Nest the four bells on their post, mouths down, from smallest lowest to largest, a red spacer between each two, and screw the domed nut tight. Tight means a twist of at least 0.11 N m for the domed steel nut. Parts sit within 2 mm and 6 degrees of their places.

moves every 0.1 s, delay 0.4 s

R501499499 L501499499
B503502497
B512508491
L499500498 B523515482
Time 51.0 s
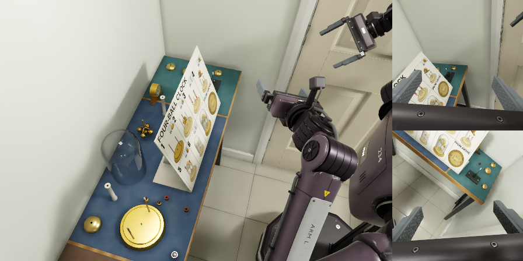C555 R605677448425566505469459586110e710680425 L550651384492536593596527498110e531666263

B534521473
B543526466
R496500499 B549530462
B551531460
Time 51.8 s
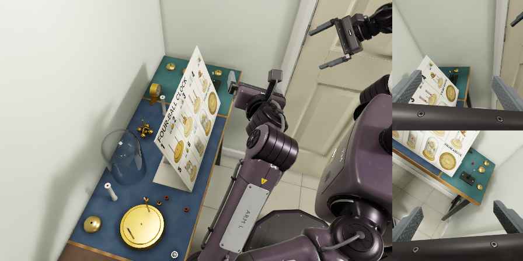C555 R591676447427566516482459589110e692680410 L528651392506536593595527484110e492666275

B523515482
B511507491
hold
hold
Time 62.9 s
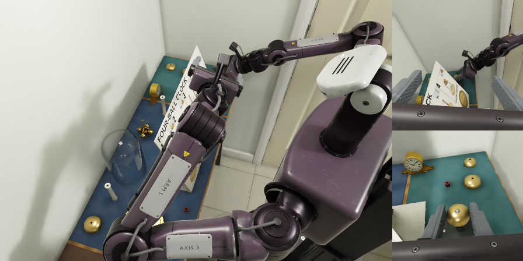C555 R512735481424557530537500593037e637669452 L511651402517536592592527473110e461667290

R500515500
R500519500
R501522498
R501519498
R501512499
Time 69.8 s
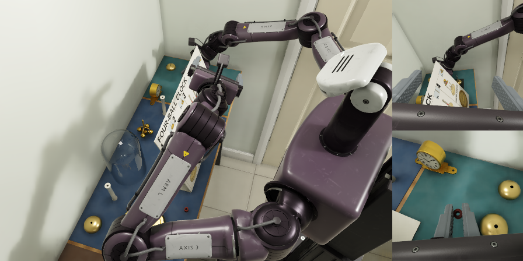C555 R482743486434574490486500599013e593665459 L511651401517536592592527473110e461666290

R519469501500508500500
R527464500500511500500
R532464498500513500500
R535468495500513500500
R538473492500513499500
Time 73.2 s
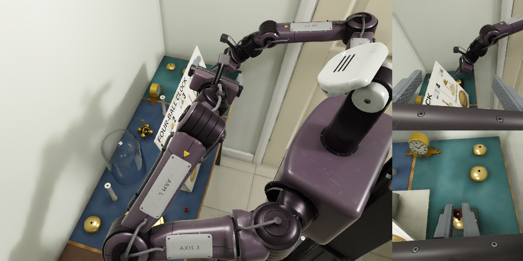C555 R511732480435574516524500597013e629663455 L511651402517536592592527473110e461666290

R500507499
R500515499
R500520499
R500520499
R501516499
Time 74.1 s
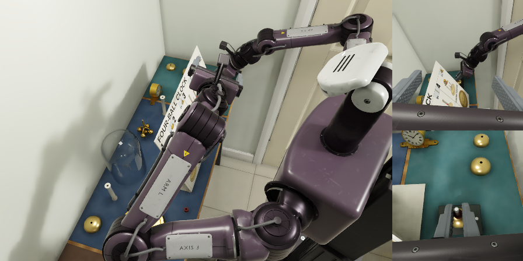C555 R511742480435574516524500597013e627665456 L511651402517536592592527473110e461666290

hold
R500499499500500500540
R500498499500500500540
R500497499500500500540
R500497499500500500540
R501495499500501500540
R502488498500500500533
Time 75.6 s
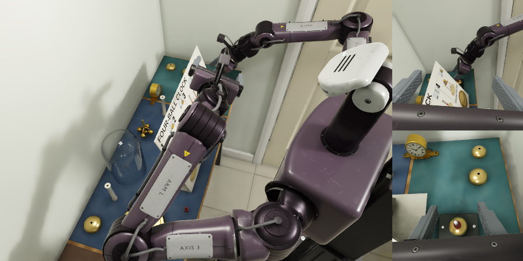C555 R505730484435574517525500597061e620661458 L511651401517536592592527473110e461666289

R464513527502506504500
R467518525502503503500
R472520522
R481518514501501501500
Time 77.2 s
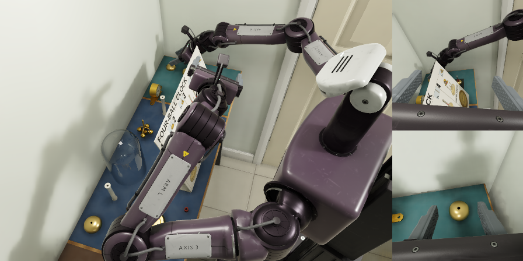C555 R471741510431567528537500593061e582670457 L511651401517536592592527473110e461666290

R495514501
R498507500
hold
hold
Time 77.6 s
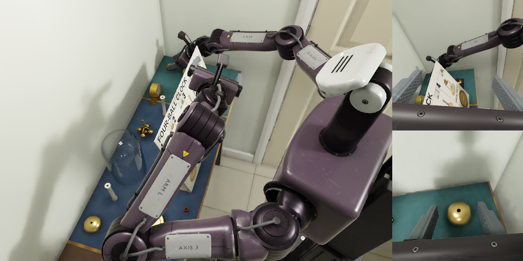C555 R466751511431567527537500593061e574677453 L511651402517536592592527473110e461666290

hold
hold
hold
hold
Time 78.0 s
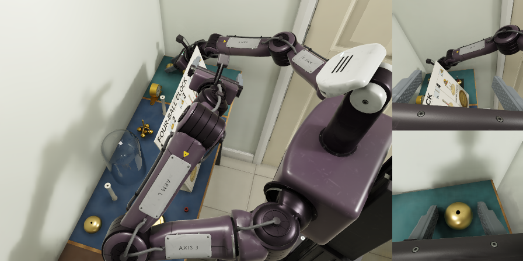C555 R465754512431567528537500593061e572679452 L511651401517536592592527473110e461666290

R502500499
hold
hold
R502500499500500499474
hold
hold
R501500499500500500500
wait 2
R502497498
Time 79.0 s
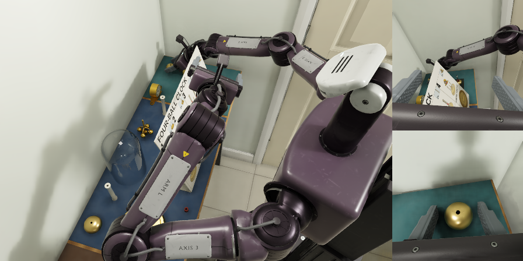C555 R465754512431567527537500593048e572678452 L511651401517536592592527473110e461666290

R504491498
R506483497
R508477497
R508478496
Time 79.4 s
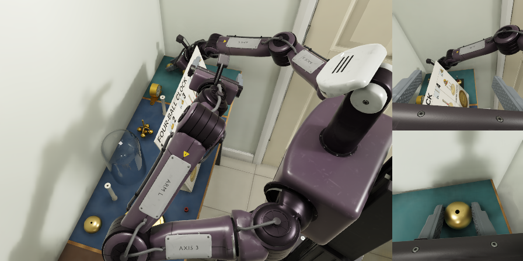C555 R465754512431567527537500593043e572678452 L511651401517536592592527473110e461666290

R506483497
R504490497
hold
hold
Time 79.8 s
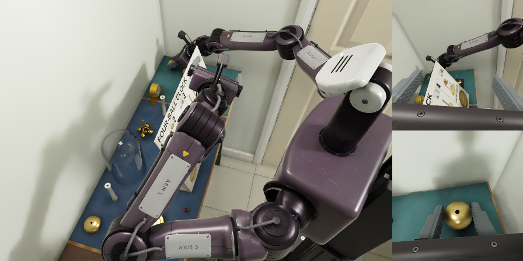C555 R468746511431567528537500593043e578673455 L511651401517536592592527473110e461666290

R501498499
hold
R504493497
R508485495
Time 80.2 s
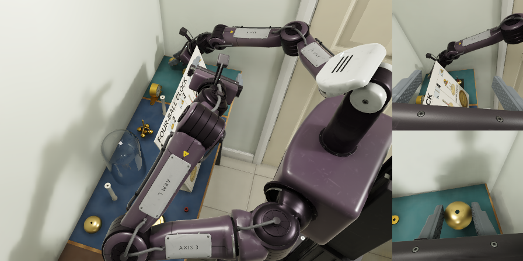C555 R469744510431567527537500593043e580671456 L511651402517536592592527473110e461666290

R517478489
R527473481e533481508 Le499502500
R532470477
R534473475
R535476473
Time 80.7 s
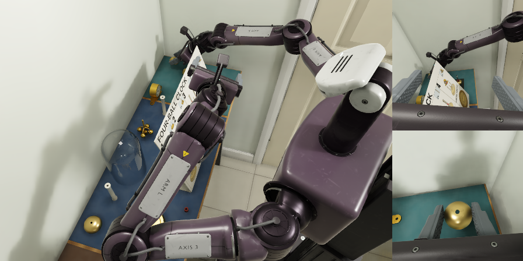C555 R471740509431567528537500593043e587668458 L511651402517536592592527473110e461666290

R535478472
R537482472
R540488471
R540498472
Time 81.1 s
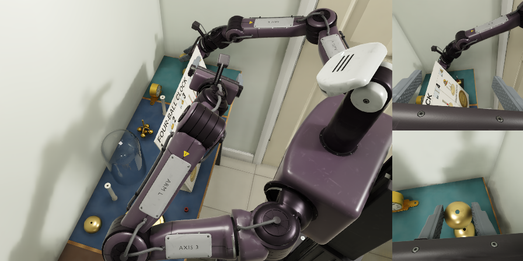C555 R485728499431567528537500593043e607661460 L511651401517536592592527473110e461666290

R536509475
R526517481
R514521489
R506520495
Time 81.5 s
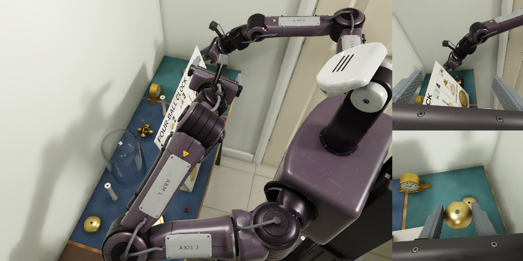C555 R502721487431567528537500593043e626662456 L511651401517536592592527473110e461666290

R502518498
R501511499
R501504499
hold
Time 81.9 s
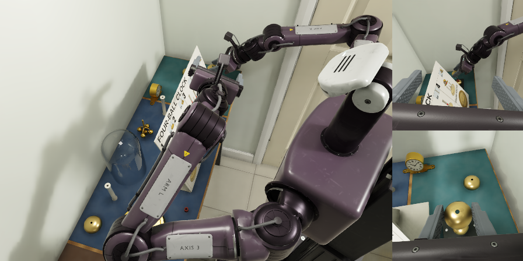C555 R511729480431567527537500593043e633665454 L511651402517536592592527473110e461666290

R501499498
hold
R500501499
R500506499
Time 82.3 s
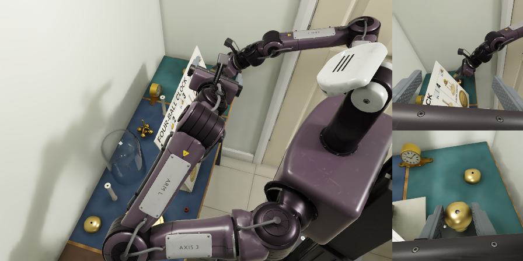C555 R512734481431567527537500593043e633666454 L511651402517536592592527473110e461666290

R500506499
R501503499
hold
hold
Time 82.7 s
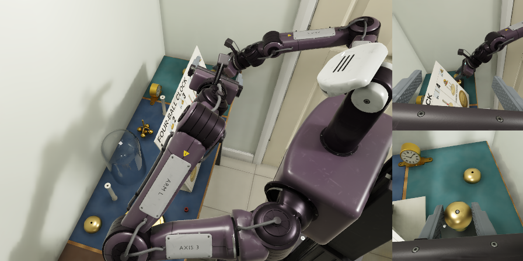C555 R512735481431567527537500593043e632666454 L511651402517536592592527473110e461666290

R501508498e493498502
R501518498
R502520499
R502516499
R502509499
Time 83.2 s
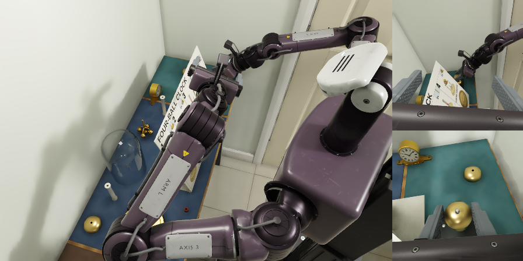C555 R512736481431567527537500593043e631666455 L511651402517536592592527473110e461666290

hold
hold
hold
R501499499500500500519
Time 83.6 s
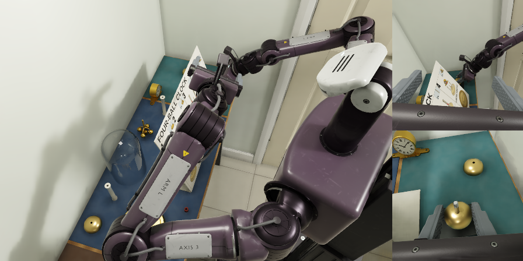C555 R512744481431567527537500593043e630667455 L511651402517536592592527473110e461666290

hold
R501498499
R502496499
R505486497500499500500
R510478493500497500500
R518473482500493501500
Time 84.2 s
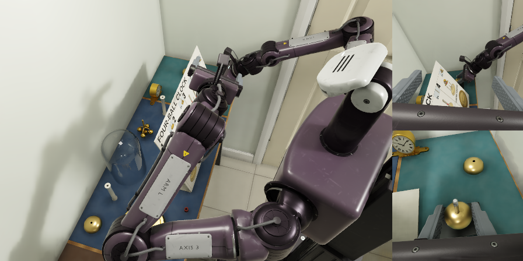C555 R512744481431567527537500593053e630667455 L511651402517536592592527473110e461666290

R525474469500488502500
R524482457500486502500
R518492448500485502500
R509500444500484503500
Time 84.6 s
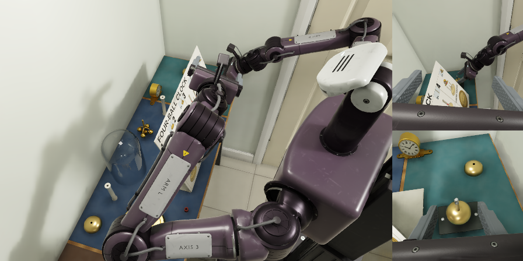C555 R517736477429567523532501595062e638667452 L511651402517536592592527473110e461666290

R502504443500483503500
R498505442499483502500
R495504442499483503500
R493505442500483503500
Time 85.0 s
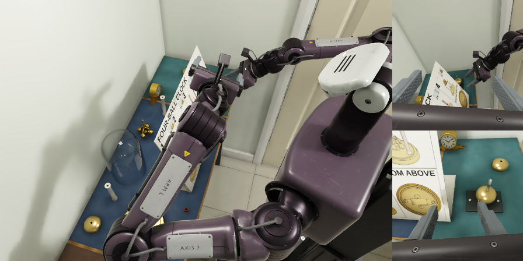C555 R524732456423564507510501600062e651669443 L511651401517536592592527473110e461666290

R491506442500483503500
R490506443499483503500
R489505443499484502500e466499520
R488504444500485502500e459498521
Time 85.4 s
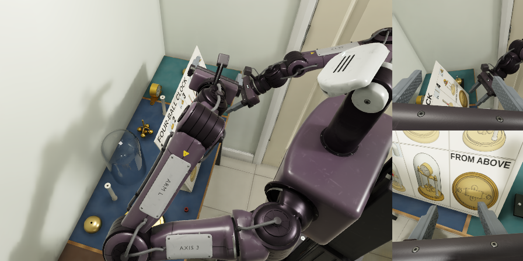C555 R522734431421560486484501599062e648668445 L511651402517536592592527473110e461666290

R488503445500486502500e454499519
R487503447500489501500e451501517
R486501449500493501500e448502514
R486499449500496500500
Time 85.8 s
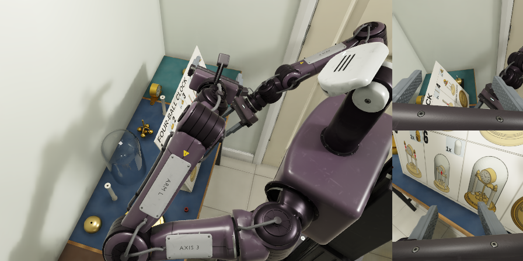C555 R516737406425557467460501592062e634668453 L511651402517536592592527473110e461666290

R485498448
R482497448
R480497449
R480496450e433506484
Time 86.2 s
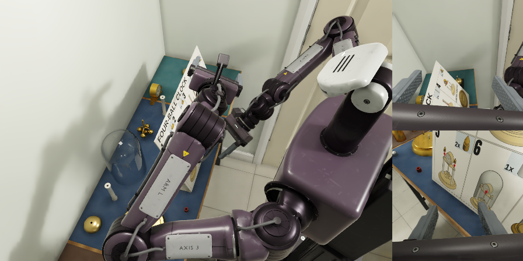C555 R509738380430557458449500586062e611669460 L511651401517536592592527473110e461666290

R480497452501500500500e436506478
R480502455e445511475
R481507460500500500500e455514474
R485510474
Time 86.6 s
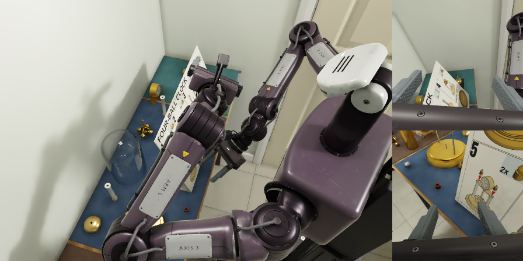C555 R500737358430557458449500586062e582673456 L511651401517536592592527473110e461666290

R491511486
R496507495
hold
hold
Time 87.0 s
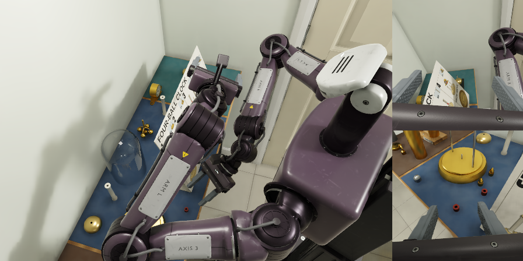C555 R492740343430558458449500586062e561679446 L510651401517536592592527473110e461666290

hold
hold
hold
hold
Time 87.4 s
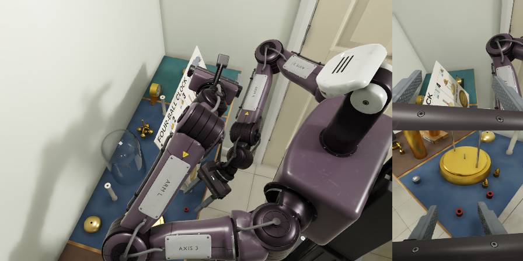C555 R491742342430558458449500586062e560680444 L511651401517536592592527473110e461666290

R501499501
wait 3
R500505499500500500467
R497510497
R496512496
R496513497
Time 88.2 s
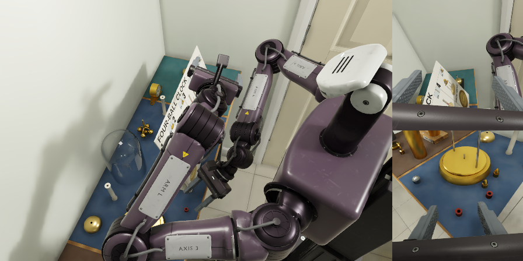C555 R491742342430557458449500586062e560680444 L511651401517536592592527473110e461666290

R495514497
R494514496
R495514495
R496511496
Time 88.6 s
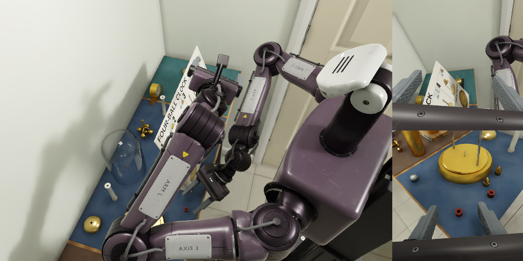C555 R488747341430558458449500586041e558683442 L511651401517536592592527473110e461666290

R498506498
hold
hold
hold
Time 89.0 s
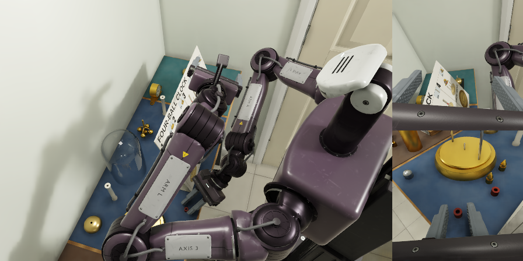C555 R486753339430558458449500586029e556687439 L511651401517536592592527473110e461666290

R501499500500500500479
hold
hold
hold
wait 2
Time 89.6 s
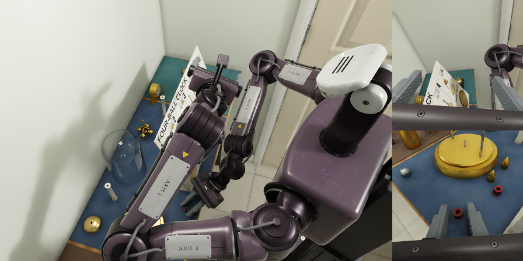C555 R485754339430558458449500586029e556687439 L511651401517536592592527473110e461666290

R503496501
R506491503
R508486505
R510482506
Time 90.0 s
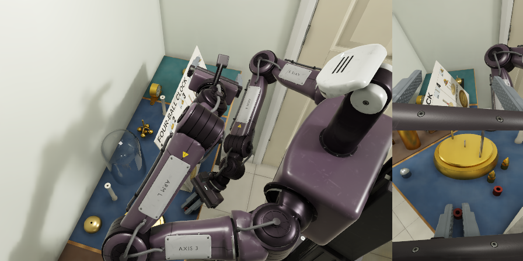C555 R485754339430558458449500586013e556687439 L511651401517536592592527473110e461666290

R510482506
R507486504
R504491502
hold
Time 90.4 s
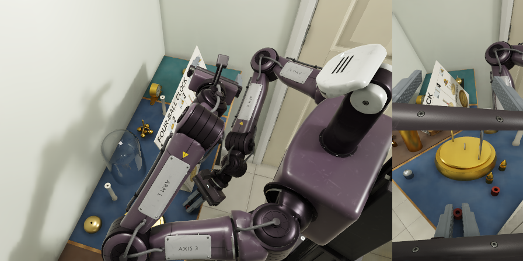C555 R488749341430558458449500586013e558684442 L511651401517536592592527473110e461666290

hold
hold
hold
R506490506
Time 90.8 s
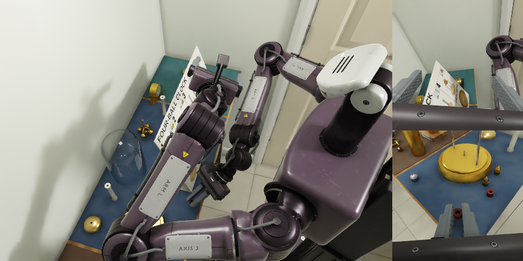C555 R490744342430558458449500586013e560682444 L511651401517536592592527473110e461666290

R510479513
R512473525e524476520
R513471537e537472525
R513473544e547472525
R511477547
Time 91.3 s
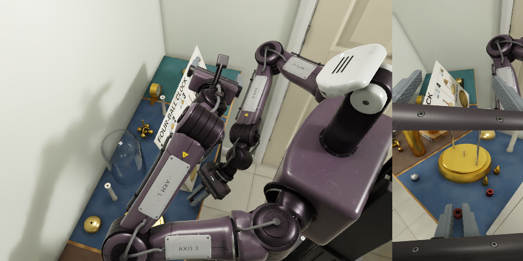C555 R491741344430558458449500586013e563679447 L510651401517536592592527473110e461666290

R509479548
R508481549
R507484551
R506485552
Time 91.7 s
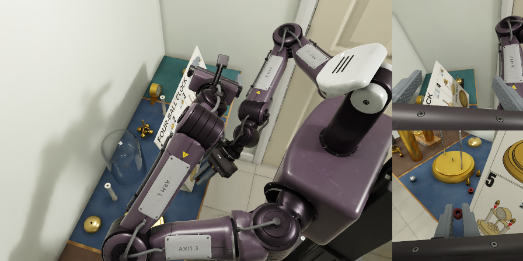C555 R497729361430558458449500586013e583667457 L511651401517536592592527473110e461666290

R507487551500501500500
R509489551500503500500
R511491552500508500500
R513494552500512500500
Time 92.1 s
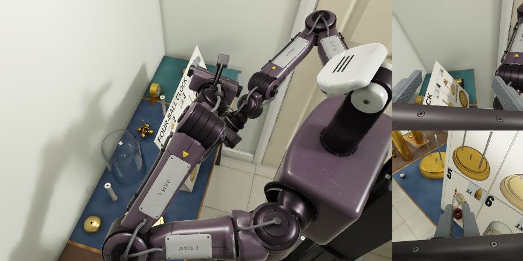C555 R500722383430557458449500586013e608663460 L511651401517536592592527473110e461666290

R514497553501515500500
R514497554501516500500
R514497553500517500500
R515496552500518500500
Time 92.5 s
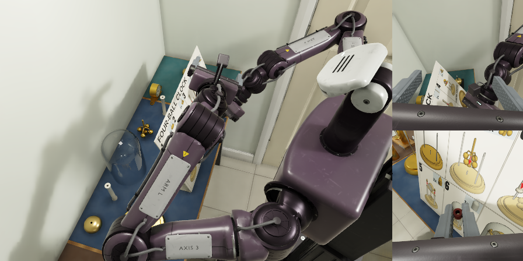C555 R505717410425557466459501591013e629664456 L511651401517536592592527473110e461666290

R515496553500518500500
R513496554500517500500
R511499553500517500500
R510503553501517500500
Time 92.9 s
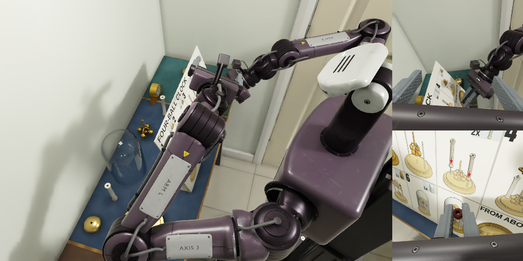C555 R512716434419557486484500599013e643667449 L511651402517536592592527473110e461666290

R508509553501516500500
R506515551500514500500
R502520540500509500500
R497522528501505500500
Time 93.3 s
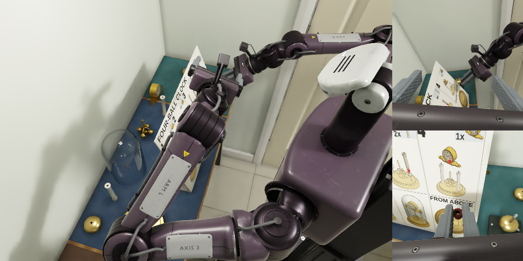C555 R517715455418557505507501600013e649668444 L511651401517536592592527473110e461666290

R494519515
R494514505
R496507500500500500500
hold
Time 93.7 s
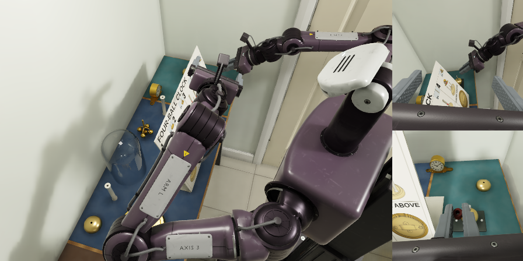C555 R519723476420557519524501597013e646668447 L511651402517536592592527473110e461666290

hold
hold
hold
hold
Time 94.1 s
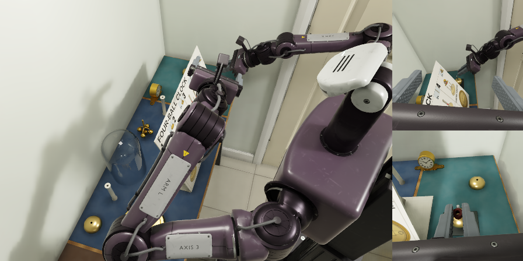C555 R517729479421557520525500597013e643668449 L511651402517536592592527473110e461666290

R500498497
R499498497
hold
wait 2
R496499500
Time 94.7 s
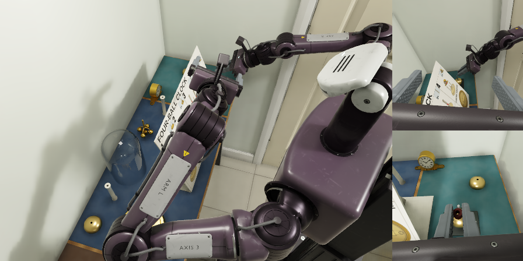C555 R517728478421557520525500597013e643668449 L511651402517536592592527473110e461666290

R491500502
R489501503
R490501502
R494502501
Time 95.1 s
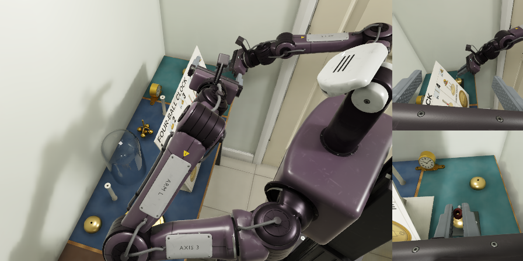C555 R516728479420557520525500597013e643668449 L511651402517536592592527473110e461666290

R499504500
R501505498
R500505498
R500503499
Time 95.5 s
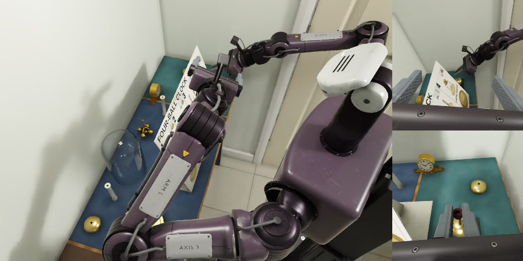C555 R511730480421557520525500597013e638668451 L511651402517536592592527473110e461666290

hold
hold
hold
R500508499
